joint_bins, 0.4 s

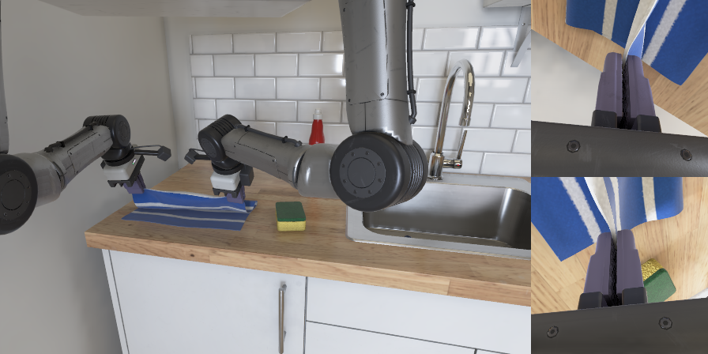R joints -22 4 -37 115 -32 -80 153, 257 -73 976, 41 -15 -90, 80 -40 44, 3. L joints -15 6 -12 113 6 -72 89, 359 170 977, 40 -14 -90, -88 22 -43, 3. Torso joints 636. Base. Camera -470 -24 1279, 93 -15 -33, -17 -99 -1

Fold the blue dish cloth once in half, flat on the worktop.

126 128 127 124 126 132 131 0 125 129 129 126 128 133 127 0 128 128 128 128
